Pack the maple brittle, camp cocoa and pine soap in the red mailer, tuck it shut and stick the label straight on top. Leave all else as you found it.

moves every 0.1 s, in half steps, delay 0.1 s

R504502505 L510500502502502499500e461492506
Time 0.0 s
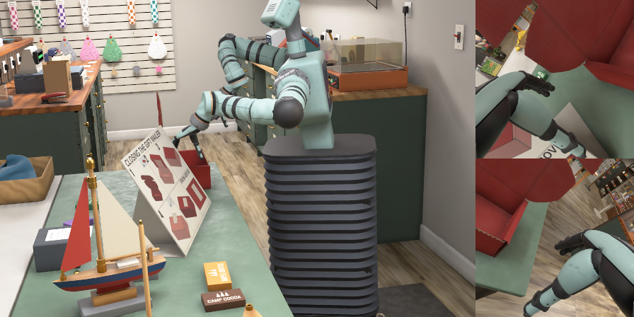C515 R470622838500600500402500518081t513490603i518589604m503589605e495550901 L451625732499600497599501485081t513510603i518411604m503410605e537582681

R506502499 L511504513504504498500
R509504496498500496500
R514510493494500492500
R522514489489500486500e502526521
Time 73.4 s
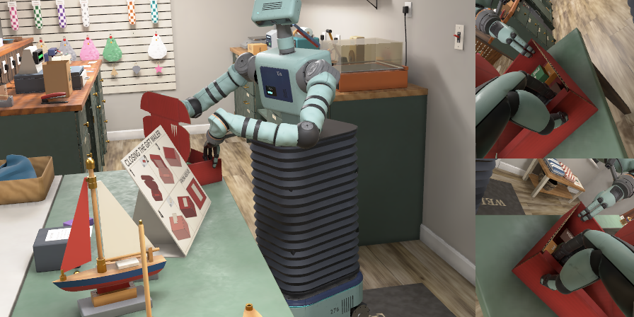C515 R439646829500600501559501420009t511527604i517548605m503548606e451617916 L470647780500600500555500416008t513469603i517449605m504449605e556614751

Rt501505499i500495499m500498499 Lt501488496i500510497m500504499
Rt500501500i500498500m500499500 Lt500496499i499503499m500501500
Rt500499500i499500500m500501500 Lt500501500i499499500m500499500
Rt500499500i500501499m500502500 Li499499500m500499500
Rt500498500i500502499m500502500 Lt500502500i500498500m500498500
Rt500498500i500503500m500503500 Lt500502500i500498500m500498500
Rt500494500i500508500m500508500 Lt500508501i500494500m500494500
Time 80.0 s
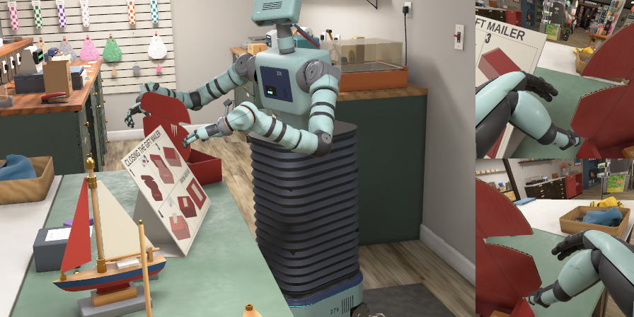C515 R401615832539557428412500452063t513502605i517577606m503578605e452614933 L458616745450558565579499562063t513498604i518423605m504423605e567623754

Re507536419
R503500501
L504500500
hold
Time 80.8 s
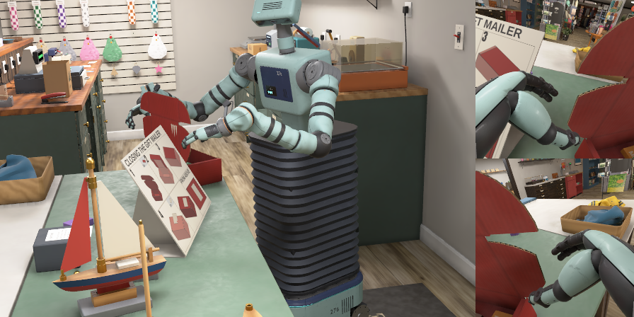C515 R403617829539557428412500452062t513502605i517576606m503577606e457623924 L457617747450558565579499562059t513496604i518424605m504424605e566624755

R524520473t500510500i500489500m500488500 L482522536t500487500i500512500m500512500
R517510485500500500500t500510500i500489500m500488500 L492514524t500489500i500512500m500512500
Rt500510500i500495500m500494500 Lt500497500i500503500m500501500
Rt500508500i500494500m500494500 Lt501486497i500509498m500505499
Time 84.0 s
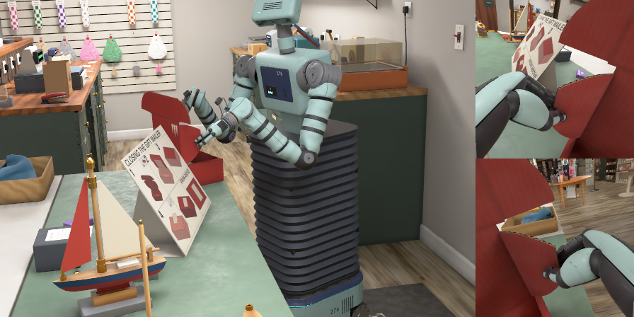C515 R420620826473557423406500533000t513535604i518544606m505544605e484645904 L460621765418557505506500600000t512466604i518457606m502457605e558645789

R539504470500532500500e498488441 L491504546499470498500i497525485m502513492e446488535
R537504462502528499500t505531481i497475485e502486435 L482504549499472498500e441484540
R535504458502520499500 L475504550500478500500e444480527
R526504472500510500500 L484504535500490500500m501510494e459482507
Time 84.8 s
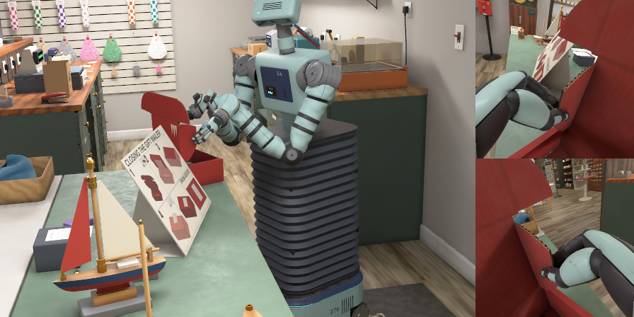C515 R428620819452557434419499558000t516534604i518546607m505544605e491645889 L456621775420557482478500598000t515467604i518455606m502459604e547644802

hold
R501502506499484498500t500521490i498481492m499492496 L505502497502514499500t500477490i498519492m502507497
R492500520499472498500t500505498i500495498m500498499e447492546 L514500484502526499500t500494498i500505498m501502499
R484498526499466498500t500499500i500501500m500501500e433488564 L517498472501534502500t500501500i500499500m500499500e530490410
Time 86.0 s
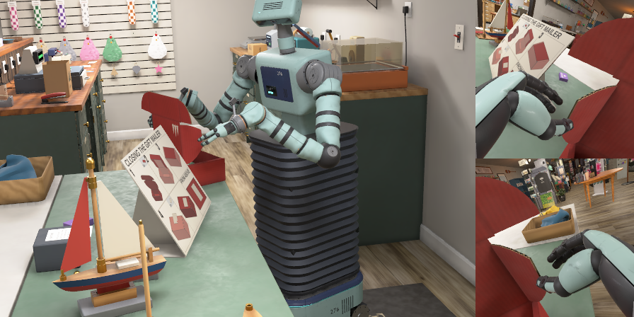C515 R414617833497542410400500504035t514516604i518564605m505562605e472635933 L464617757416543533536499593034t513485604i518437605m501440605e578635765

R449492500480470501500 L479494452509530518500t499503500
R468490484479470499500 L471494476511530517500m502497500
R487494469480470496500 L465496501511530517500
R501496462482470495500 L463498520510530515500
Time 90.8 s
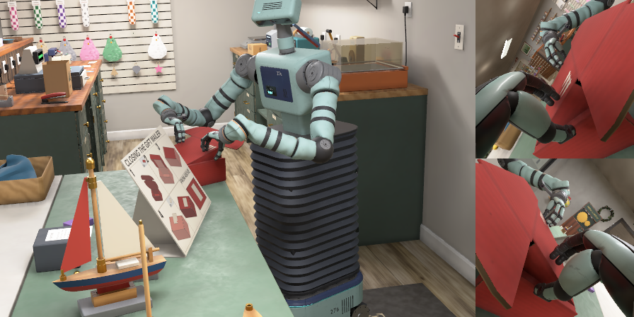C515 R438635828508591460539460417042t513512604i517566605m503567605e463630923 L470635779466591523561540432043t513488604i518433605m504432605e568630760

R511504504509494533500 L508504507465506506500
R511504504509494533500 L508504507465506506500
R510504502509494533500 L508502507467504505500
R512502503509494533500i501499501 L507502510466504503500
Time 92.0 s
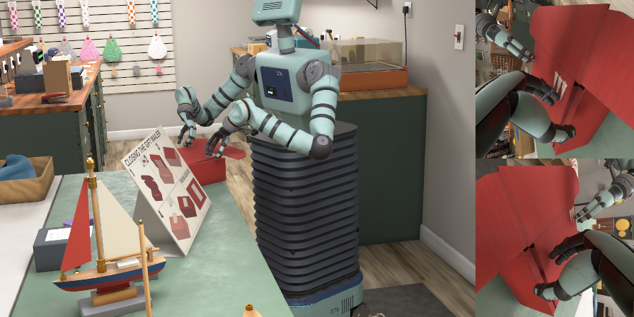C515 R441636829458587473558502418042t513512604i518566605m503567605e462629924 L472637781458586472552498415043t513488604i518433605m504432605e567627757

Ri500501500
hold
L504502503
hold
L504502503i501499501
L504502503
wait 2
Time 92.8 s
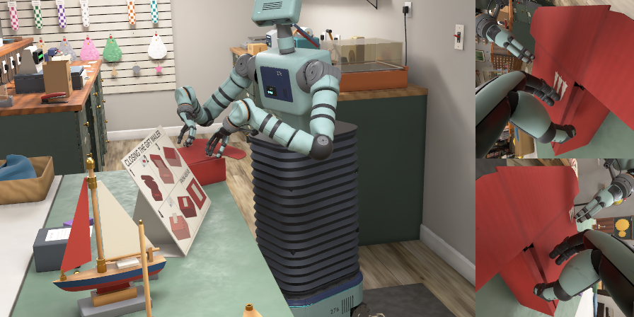C515 R441636829458587473558502419043t513512604i518567605m503567605e462629924 L472637781458587472552498415043t513488604i517433606m504432605e568627757

R521502516497502499500t500494500i500505500m500505500 L523502515503498501500t500506501i501493500m500495500
R542502531494502496500t500489500i500511500m500511500 L544504527506496504500t500511500i501485499m500489500
R549502536494504496500t500484500i500516500m500516500 L556504528506496504500t500516500i501478498m500485500
R549506536493504495500t500485500m500515500e528520516 L557506526506496504500t500515500i501480497m500486500
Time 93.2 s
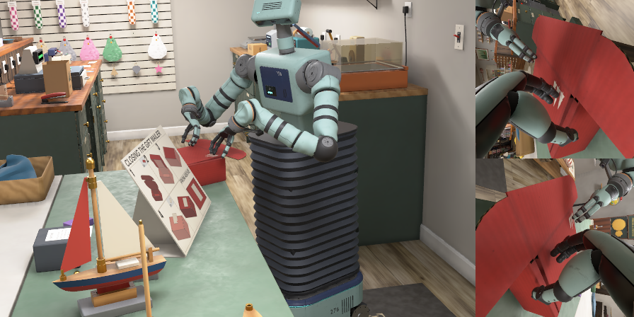C515 R447636833459587471557499418057t512505605i518575605m503575606e464631928 L478637785457587474554502416059t513495605i518423606m504425605e572628758

R541514534487502491500e542528517 L548512521513498509500i500489498m500491500
R530522530480500485500i500504500e552532519 L539520517520498513500i499501501
R519524522474500484500 L527524509526500516500i499504502
R510524515471500481500t501499500 L516526506529500519500e532534547
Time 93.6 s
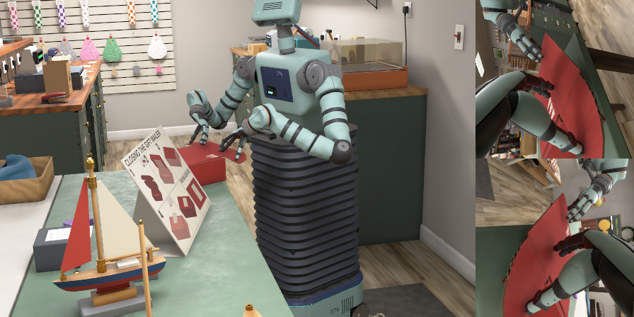C515 R455640840468585459555481418081t511492604i518587605m503587606e480638939 L487640789449585486554519418081t511508604i518411604m504414605e589635765

R505522506470500479500 L508524503532498520500i500502501e519532549
R504520500468502480500t503499500 L502522504532500520500t503500500e508528543
R506518495468502480500 L498520505530500521500
R509518491468500480500t504500500 L496518511530500521500
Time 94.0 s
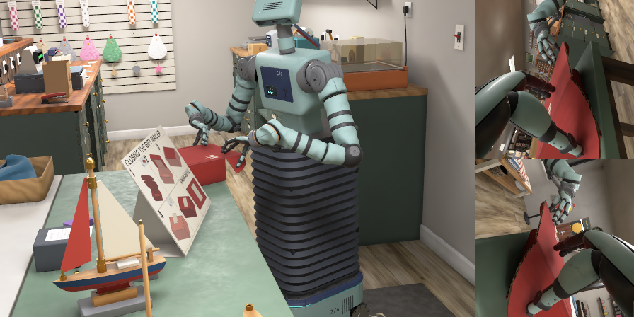C515 R456643839480577440549455426081t511491604i518586605m503587606e493644941 L487644790437577505549545426081t511508604i518414605m504414605e597641777

R512518488471500481500 L494516516529500519500t503500500
R512514483474500484500 L492514520526498516500t503500500
R510510488485500492500t503501501 L495510513516498510500t503500500
hold
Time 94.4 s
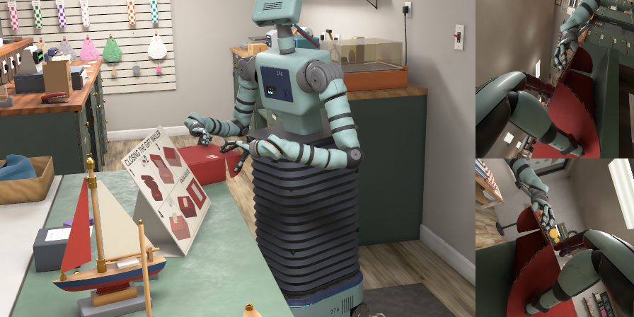C515 R458645836488568427543438435081t513491604i518586605m503587606e499647938 L485646793428568517544562435081t512508603i518414605m504414605e598645784

Rt502502501
Lt502499500
hold
Rt501502501 Lt502498500
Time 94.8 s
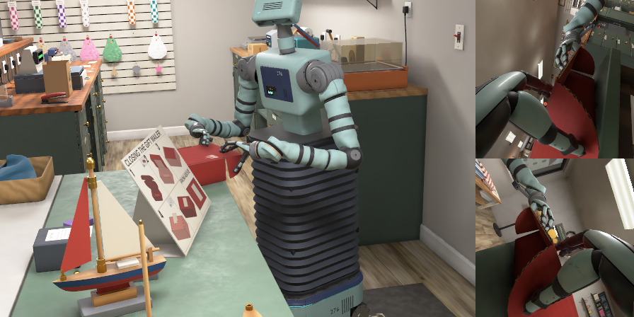C515 R458645836488567427543437435081t514492604i518586605m503587606e500647937 L485646794428567517544563436081t513509603i518414605m504414605e598646785

Lt502497500
R504504500t500502501 Lt501496501
Lt501496501
Rt499501500 Lt500496501
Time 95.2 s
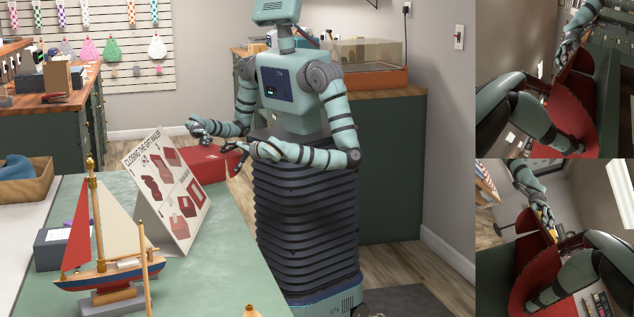C515 R458646836488567427543437435081t514492604i518586605m503587606e501647937 L485646793428567517544563436080t514507603i518414605m504414605e598646785

hold
hold
hold
R504502498499500498500 L497500508503500501500t500498500
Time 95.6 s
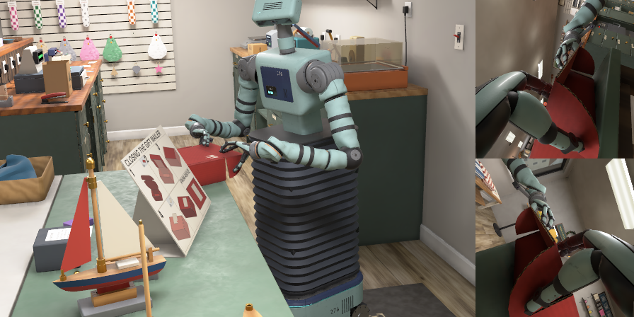C515 R458646836488567427543437435081t513492604i518586605m503587606e501647937 L485646793428567517544563436079t514505604i518414605m504414605e598646785

R505502496496500497500 L495500512504500505500
R504508498t501501501 L496508511t499498500
R503514501 L501514506
R503516501t500501500 L504516503
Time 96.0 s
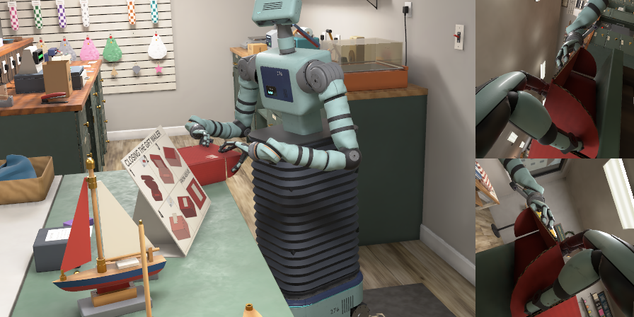C515 R458646835489566426543436436081t513492604i518586605m503587606e501648936 L484647795427566518542565437077t513504604i518414605m504414605e597646787

R503516501 L502516504
R505514497499500498500 L499512507502500499500
R505510493 L497508508i501502501
R507506492499500498500t501506502i500495502m501499500 L495506509
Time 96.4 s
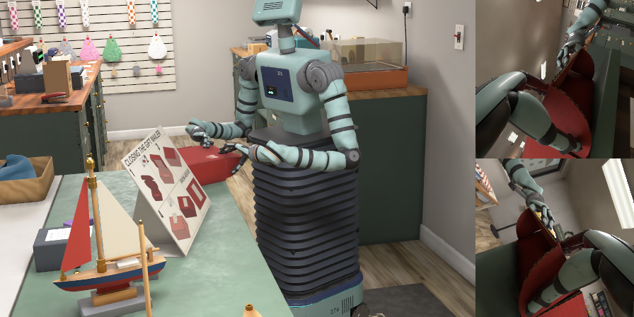C515 R459648835490566425542435437081t511491603i517589604m503587606e502648935 L484649796427565519542566438079t512504604i517412604m504413605e597647789

R505504493t502507502i501494502m500498500 L495504509t502499501i502503501
R501504502501500502500 L502504499
R498504510504500505500m500499500e475500481 L509506491497500499500t503497501i502504501
R496502511506500504500m500499500 L508502489t503498500
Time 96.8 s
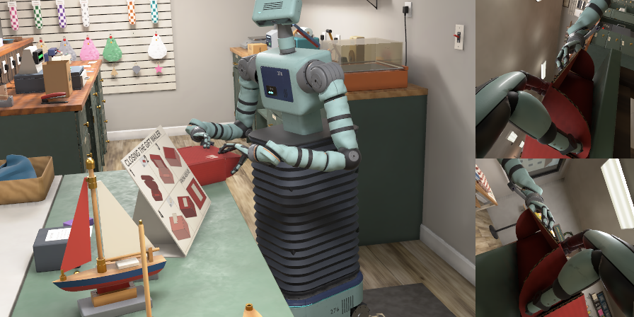C515 R459648835490565425542435437081t512494604i517588604m503586605e503648935 L484649796427565519542566438080t512505604i518411604m504413605e597647788

R497498508t501503501 L505496493496500497500i501506502
R496496506504500503500t500501500 L505494496t500503500i500506502
R497496508504500505500t500499500i500496501 L505494496496500497500t499504500i500506502
R499504507i500498501m500501500 L504504498t499504500
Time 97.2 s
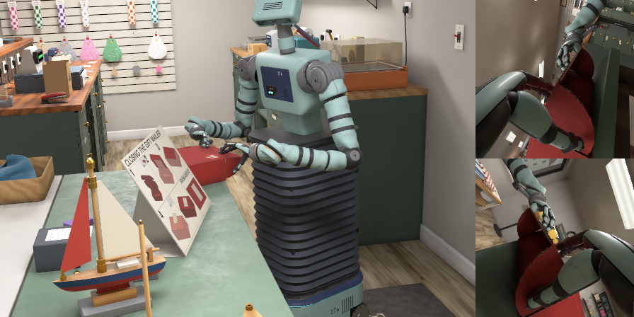C515 R458647836489568427544437435077t513497605i518587605m503585605e501648936 L485648794428567518543564437079t514505604i519413605m504413605e598646786

R498514505504500503500t500495499i499500500 L504514500497500499500t499502500
R500514504 L504514500497500499500
R501510502i500498501 Li500505502
hold
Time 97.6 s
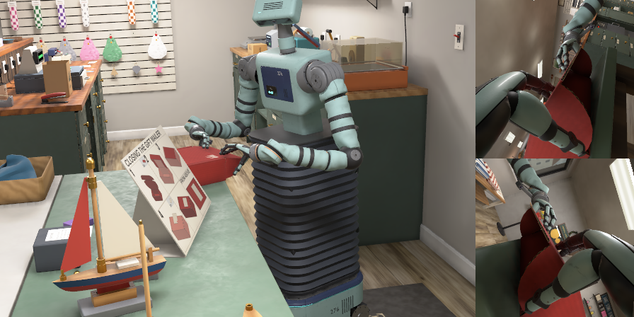C515 R458649837488568428545439435081t513492604i517590604m503588605e501647937 L485649793428567517543563436081t513508604i518411604m504413605e598646786

Ri501495501m501499500 Li500507502
Ri501494502 Li500507502
R501504502504502503500 L501506502496500497500
R504500498509502509500i501493502m501498500 L502502504487498495500i501507502e469500486
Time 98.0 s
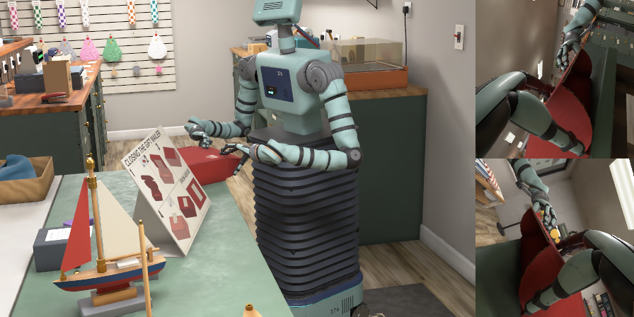C515 R457649837488568428545439434081t513492604i517590604m503588605e501647937 L485649794428567517543563436081t513508604i517413605m504413605e598646786

R507496496516502519500i501492502 L501500506475498494500
R509494496519504524500i501493502m501498501 L500498509467496492500
R510494493519504526500i502494502m500499501 L500498509464496491500
R510496493520504528500m499500500 L498498510464496491500i502503500
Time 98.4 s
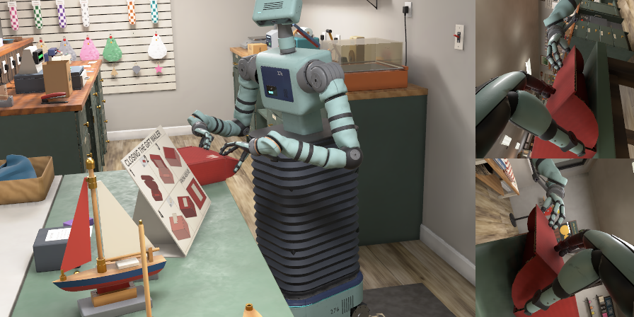C515 R458647836476573436550453428081t513492604i517585605m504586605e500647937 L485647794431572503547548426080t513508604i516417606m504413605e598645784

R507496496523504529500i502497501m499501500 L497498508464496491500i503501500
R505498497522504527500i502499501e468502467 L496500506464496491500i504500499e450504489
R503500496520504528500 L497504504464494491500i504497499
R503502496519504526500i502500500 L497504504466494490500i504496498
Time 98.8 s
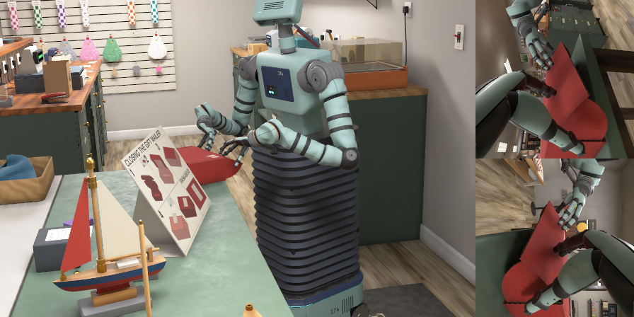C515 R459645836459575448556475421081t513492604i517583606m503587605e497647936 L485645795435574483551526418079t513508604i516420607m504413605e594645783

R501496497518504523500i502501500 L499504503471496492500i504494497
R501470497516504519500i502502500 L499506503482498495500i505493497
R498444492515504517500i502502499e425488447 Li505492497
R484444472512502510500i500503499e412482425 Li506492496
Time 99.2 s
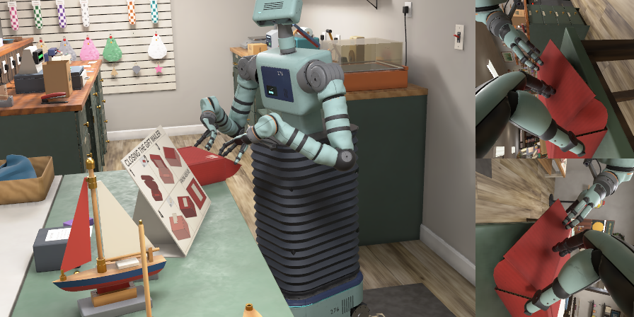C515 R459640835446573458556494417081t513492604i519583606m503587606e493647932 L485645795438573470554512417080t513508604i517416606m504413605e591646783

R470462448510502502500i499503499e412476410 Li506491496
R464478426509502496500e423472397 Li505492496
R462488414507502492500i499503499 Li503493496
R462496412505504491500 Li502494496
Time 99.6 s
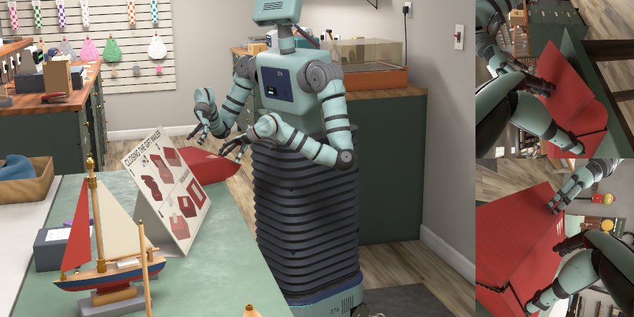C515 R452633822445575464555500416081t513492604i518584606m503587606e478643916 L485645795438573470554512417081t513508604i521411604m503414605e591646783

R462500416505504491500 Li501495497
R462504414505502491500e469460404 Li500496497
R462506412503502492500e475458403 Li499497498
R461514415502502495500e468448420 Li499498498
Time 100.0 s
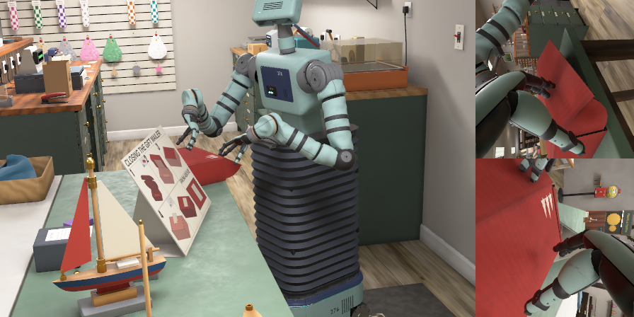C515 R442633800450581470552501415081t513492604i518584606m503587606e469634893 L485645795438573470554511417081t513508604i521408603m503414605e591646783

R460522422501500497500e464442435 Li498498498
R460532437499500498500e471446445 Li498498498m502500501
R467538451e475454457 L499506503496498497500i498498498
R484538477e486470471 L497508504487498495500i499498498
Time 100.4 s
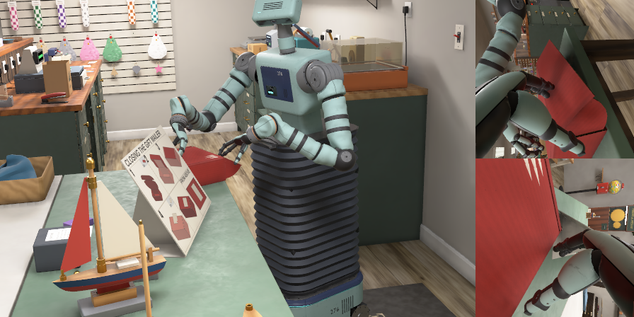C515 R435638785452583471552501415081t513492604i518584606m503587606e465627885 L485645795438573470554511417081t513508604i519409603m503413605e591646783

R499532498 L493512504479496493500i499498498
R505520506 L492524502483496493500i499498498
L493536499491498495500i500498498m503501501
Ri502503499 L492546497i501498498m504501501
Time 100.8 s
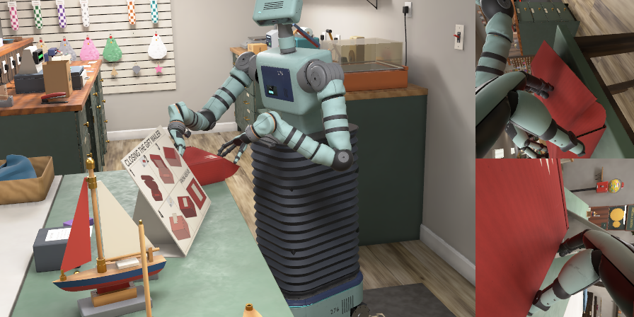C515 R433642783451582470552500414081t511492604i515585605m503587606e464625884 L485646795439570463555503417081t513508604i517410604m499413604e589646784

Rt502500500i503503499 L491552495i501500500m506501502
R505510506 L488552493494498492500i501502501m507502503
R505510506i504503499 L480550487i501502501m508505504
R506508508t504500500i504504499 L476538483m506507504e453504494
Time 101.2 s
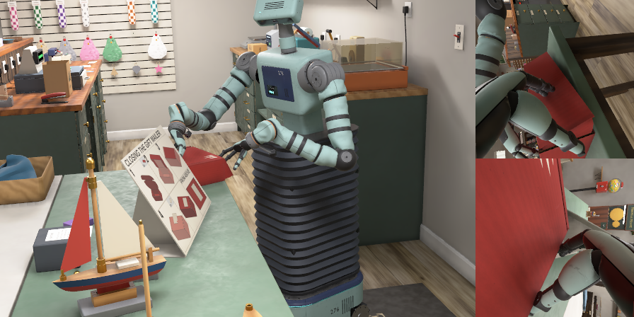C515 R434642783451582470551500414081t510493604i514585605m503587606e464625884 L484652795439570463554503416081t513508604i518413605m504407603e592646785

Ri505504499 L477520485m502510504
Ri506503499 L486510489m499510503
R510506506t505498500 Li499500500m497511503
Ri507502499 Lm496511502
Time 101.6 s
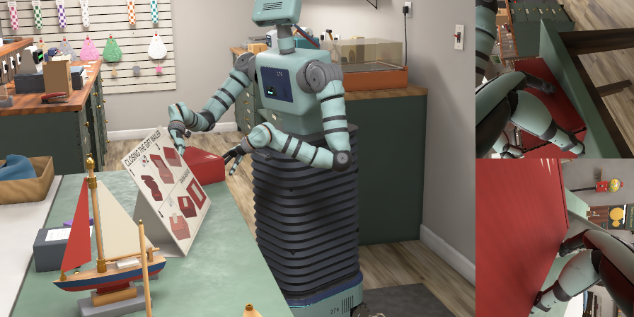C515 R433642784451582470551499414080t511494604i515587605m503587606e464626885 L480655793440571463554501416081t513508604i519414605m510409605e589647785

Ri507502499 Lm495512502
Rt506498500 Lm494513502
R511510508t506498499i508502498 L495504494m494514501
R513510509t506498499 L492504493m494514501
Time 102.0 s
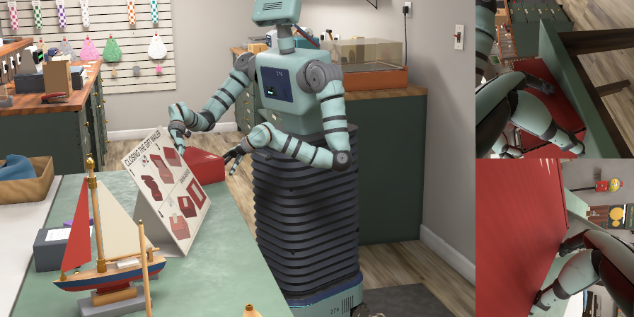C515 R433642784451582470551499414081t511493604i515586605m503587606e464626885 L480656793441571462554500416081t513508604i518414605m509410606e589647785

Ri509502498 Lm493514501
Rt507496499i509504499
Rt508495499 Lm492514501
Rt508495498i510504500
Rt509495498i510503500 Lm491514501
Rt509497499i511503500
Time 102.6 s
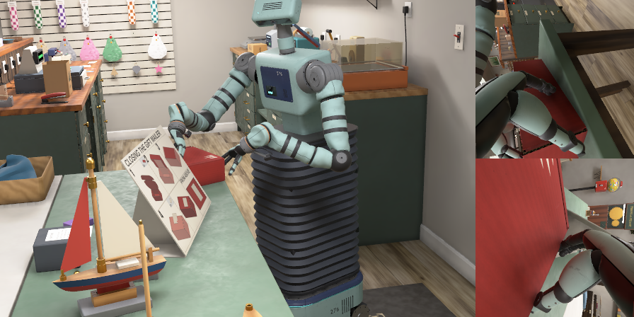C515 R433642784451582470551499414080t511494604i516587604m503587606e464626885 L480656793441571463553500415081t513508604i518414605m509413605e588647784

R511498504503496501500t504507502i505493501m500496500 L502494495t500494501i500503500m493509501
R508468503504492500500t501513502i502486501m500491500 L523470507496494502500t500489500i500508500m495511500
R504438507505486497500t499514501m500489500 L535438516494498501500t500488500i500510500m496512500
R501422520506476495500i499489500m500489500 L529414515489502501500t500490500i500510500m499512500e452486465
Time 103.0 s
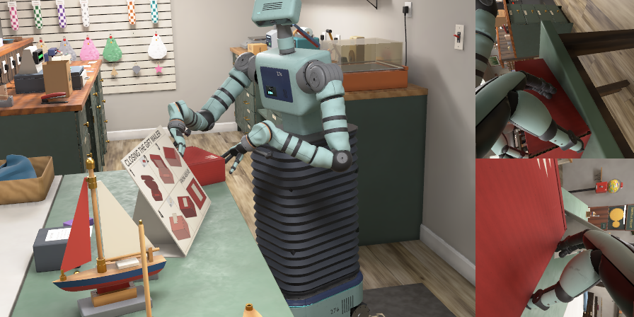C515 R434639784452583470553500415070t515499605i519580606m503583606e462624884 L482653793441571461554499416070t513502605i518419606m504420605e589647784

R496432538507470492500t499508499i499489500m500488500 L519410502487506500500t500490500i500510500m500512500e436478451
R484456559506470490500t499510500i500489500m500488500 L516432488488506499500t500488500i500510500m500512500
R474474575506470490500t500510500i500490500m500488500 L523456473488506499500t500489500i500510500m500505500
R469482586506468490500t501510499i500494499m500497499 L535472458484510499500t500497500i500505500m500505500
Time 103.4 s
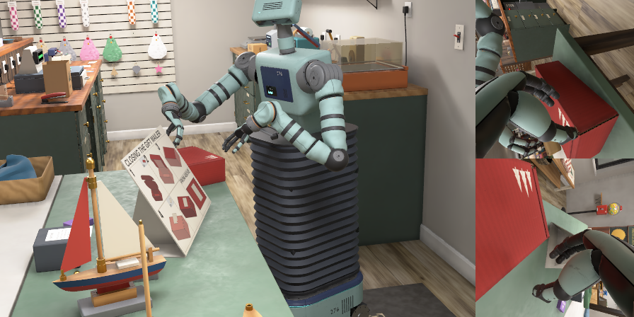C515 R431625793464587466570501429040t513513605i518565606m503566606e453614889 L487634792439567458550491414040t513487605i518433606m503436605e584641773

R466486594508468489500t500499500i500498500m500499500 L542482453479514499500t500497500i500505500
R467488596508470489500t500499500i500499500m500499500 L536488460480514501500t500496499i500505499m500503499e517468461
R464490595506470490500t500512497i500491498m501494499 L530490465482512500500t500499500i500502500m500501500e509474469
R461492594506468490500t500501500i500499500m500499500 L532486465478514500500t500499500e510468466
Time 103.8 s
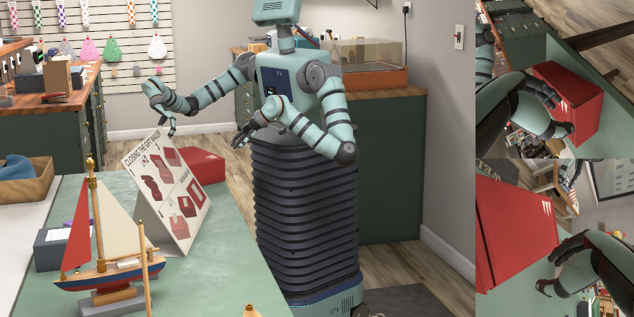C515 R425623810477590464583499445033t513517605i518561605m503563605e448610898 L494630783436562455543480412031t513483605i518439606m503440605e591635766

R463488589506470490500t500504500i500497500m500498500 L536480460473518500500e516462465
R469486577507474492500t500495501i500504501 L541478460471520501500
R479486557505478496500m500499500 L541480465472518502500
R494488529 L536482474477516502500
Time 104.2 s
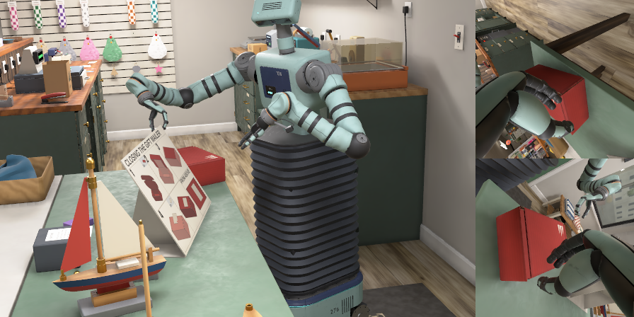C515 R416621830492594466594495465026t513521604i518558605m503560605e442601907 L502627771431554452530461413030t513482605i518439606m503440605e604625759

L534482479479516502500
L538478473476520501500e511476486
L541476469474520502500e512476488
R507496501498498501500 L534480474479516502500
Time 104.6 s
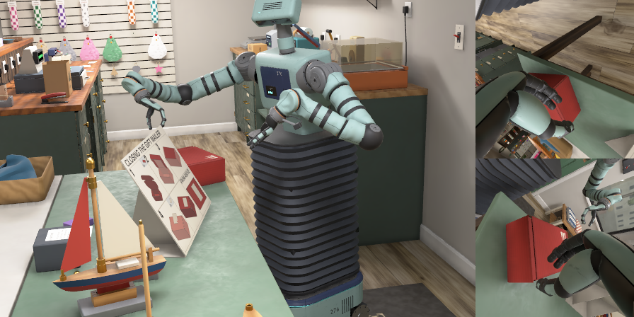C515 R415620832494594466595495468028t513519604i518559605m503560605e442600907 L509623763426547452520447418030t513482605i518439606m503440605e614618758

L532484475480514501500
L540482467478514500500
L544482463476514501500e506492499
L540484463478514500500e499498498
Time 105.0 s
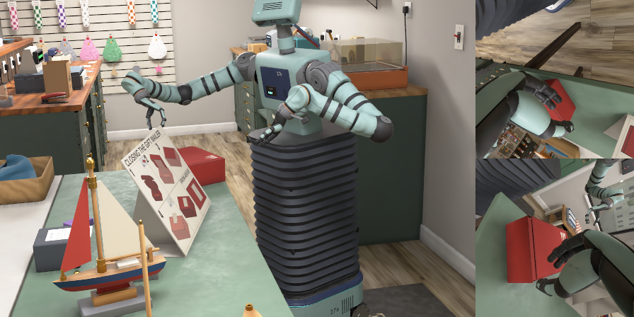C515 R415620832495594466595494468028t513519604i518559605m503560605e442600907 L516619756420539454510433426030t513482605i518439606m503440605e622614761

L534486461480512501500
L536486456478512500500
L539484452475514499500
L542478449473516500500
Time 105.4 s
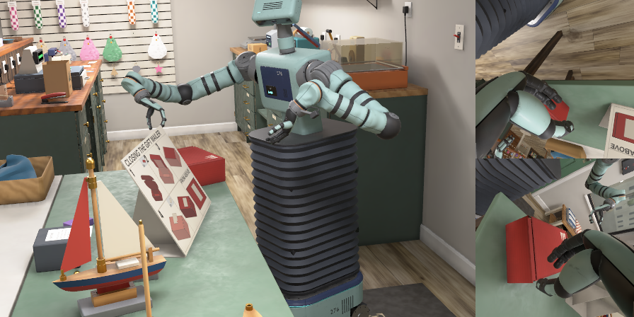C515 R415620832494594466595494468028t513519604i518559605m503560605e442600907 L523615749416533457503423436030t513482605i518439606m503440605e627613764

L541478451475516499500e487498486
L534482461479514499500e480500481
L532486465480512501500
L540482458476514501500
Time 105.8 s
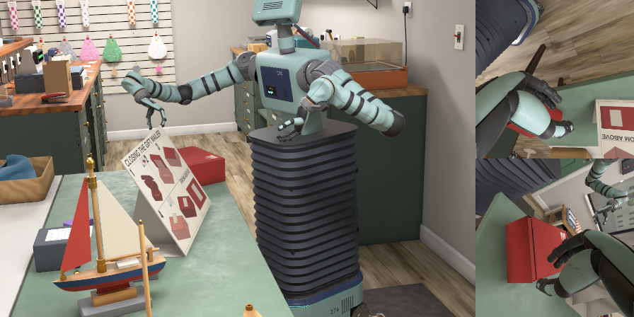C515 R415620832494594466595494468028t513519604i518559605m503560605e442600907 L531610737411526463494412453030t513482605i518439606m503440605e631613768

L547476450473518500500
L545476447473518500500
L534482457479514499500
R505498502499498503500 L516492479489506501500
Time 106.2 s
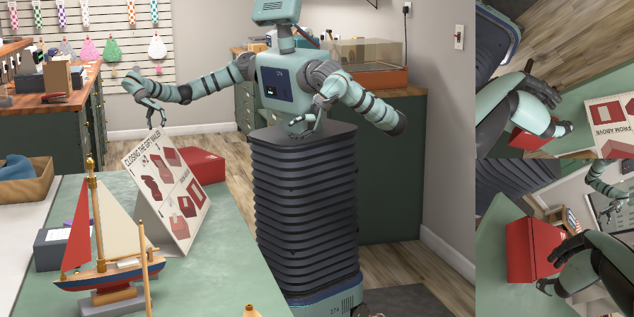C515 R415620832494594466595494468028t513519604i518559605m503560605e442600907 L539605728407520469489405470030t513482605i518439606m503440605e633613770

L505498496
hold
hold
hold
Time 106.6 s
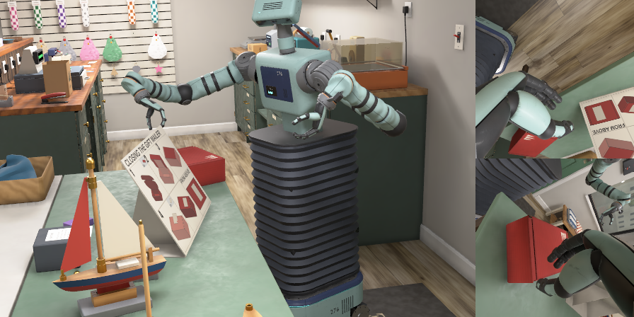C515 R415620832494594467595495469028t513519604i518559605m503560605e442600907 L541604725406519471488404475030t513482605i518439606m503440605e633613769

hold
L504500505
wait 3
B500502499
R507496501 B500507496
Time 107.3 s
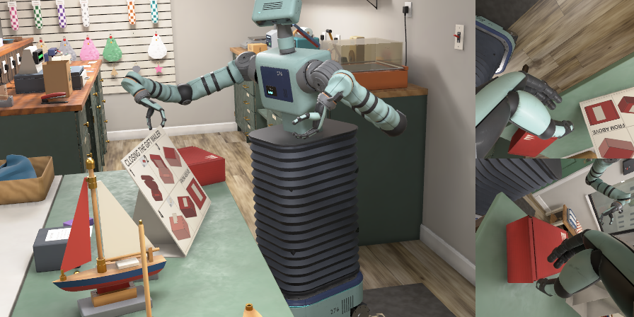C515 R415620832494594467595495469028t513519604i518559605m503560605e442600907 L541604725406519471488404475030t513482605i518439606m503440605e633613769

L504502503 B500513492
B501518488
B501524484
B501529481
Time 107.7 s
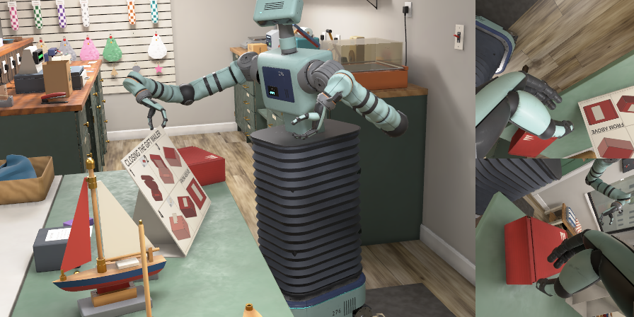C515 R417620831494594466594495467028t513519604i518559605m503560605e446600905 L540604722406519473488404476030t513482605i518439606m503440605e633613764

B502534478
B502540474
B502545471
B503549468
